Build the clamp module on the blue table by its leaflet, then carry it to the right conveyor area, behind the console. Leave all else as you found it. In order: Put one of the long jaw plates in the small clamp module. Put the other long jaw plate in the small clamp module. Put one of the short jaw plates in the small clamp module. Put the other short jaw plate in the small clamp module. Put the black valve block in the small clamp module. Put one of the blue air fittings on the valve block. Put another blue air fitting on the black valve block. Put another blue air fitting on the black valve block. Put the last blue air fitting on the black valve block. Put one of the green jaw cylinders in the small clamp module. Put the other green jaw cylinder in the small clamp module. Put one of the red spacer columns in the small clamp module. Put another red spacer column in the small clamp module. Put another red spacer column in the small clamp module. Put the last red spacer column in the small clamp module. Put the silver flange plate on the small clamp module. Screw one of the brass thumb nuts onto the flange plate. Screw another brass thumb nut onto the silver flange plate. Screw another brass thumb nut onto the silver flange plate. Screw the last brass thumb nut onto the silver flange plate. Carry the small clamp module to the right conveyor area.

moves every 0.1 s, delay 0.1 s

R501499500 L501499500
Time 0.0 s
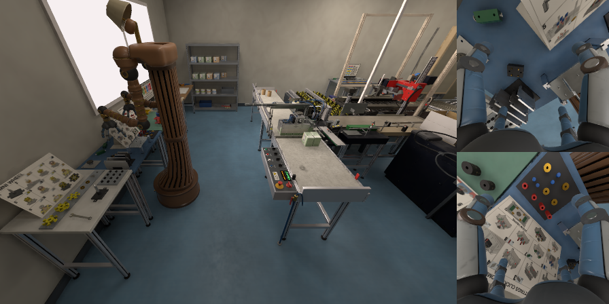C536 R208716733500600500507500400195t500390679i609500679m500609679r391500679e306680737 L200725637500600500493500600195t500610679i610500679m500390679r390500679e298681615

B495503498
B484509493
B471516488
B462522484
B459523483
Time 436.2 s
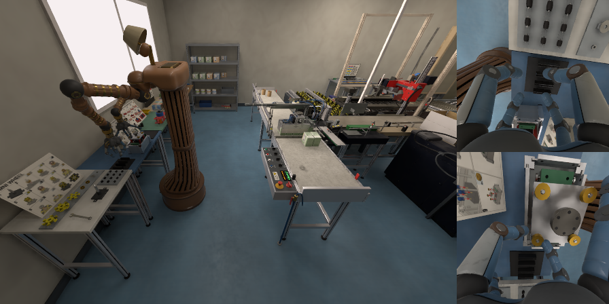C536 R226733651508599509577500436037t500475679i646500657m504531681r354500658e215639746 L245730567500600500439500421066t500542679i543500679m500457679r457500679e265572513

R512500488m494492497
R520499496m498498499
R521499507m501501501
R519499516
R512500521t500508497
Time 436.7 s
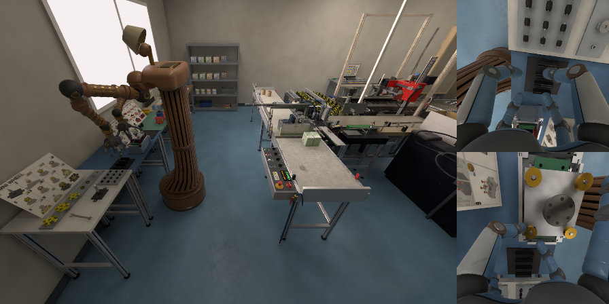C536 R233733650507599509576501435039t500467682i646500657m499525679r354500658e215640745 L244730567500600500439500421066t500542679i543500679m500457679r457500679e265572513

R501499520t500510496
R489499514t500505498
R482500505t500499500e499494504
R481500495t500498501e497495493
R485499486m499499499e496499485
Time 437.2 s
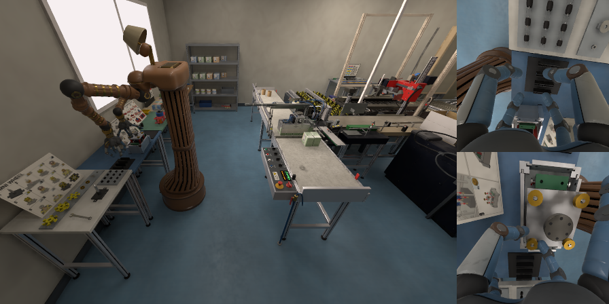C536 R228733655508599509577500436036t500475679i646500657m506530681r354500658e216638749 L245730567500600500439500421066t500542679i543500679m500457679r457500679e265572513

R493499482m495495498e496501481
R502500482m494491496
R512499488m496493497
R520499496m498499500
R521499507
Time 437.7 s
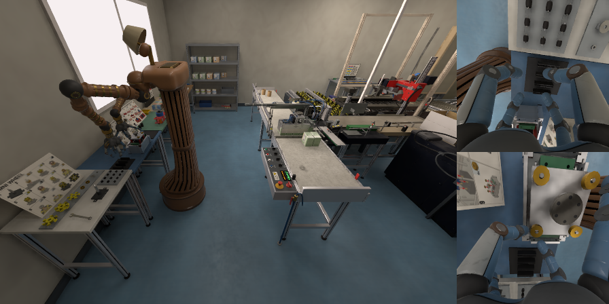C536 R230733647507599509576500435033t500472680i646500657m500525678r354500658e215639742 L244730567500600500439500421066t500542679i543500679m500457679r457500679e265572513

R519500516
R512500521t500508497
R503500520t500510496
R498500513t500505498
Rt500500499
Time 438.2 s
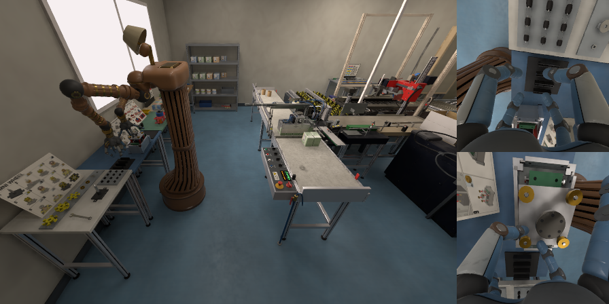C536 R234733656507599508576500435030t500476678i646500657m499526679r354500658e216639750 L245729567500600500439500421066t500542679i543500679m500457679r457500679e265572513

Rt500498501
hold
hold
hold
hold
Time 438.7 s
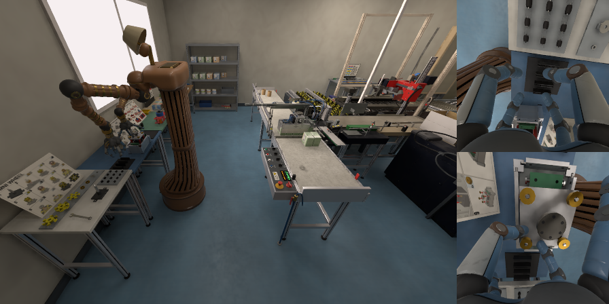C536 R233733656507599509576500435032t500474679i646500657m499526679r354500658e216639750 L245730567500600500439500421066t500542679i543500679m500457679r457500679e265572513

hold
R492499502e499496500
R482499501e498493500
R481499494
R485499487
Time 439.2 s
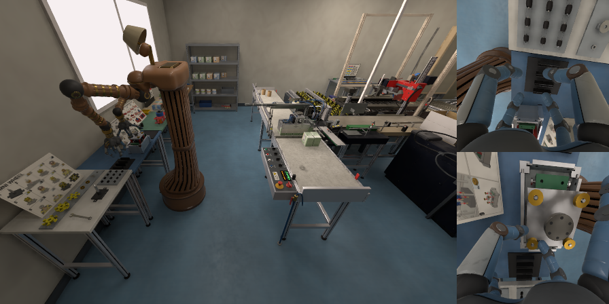C536 R228733655508599509577500436037t500474679i646500657m506531681r354500658e216638749 L245730567500600500439500421066t500542679i543500679m500457679r457500679e265572513

R492499482m495494498
R501500482m494490496
R513500488m496493497
R520499496m498499500
R521499507m500501501
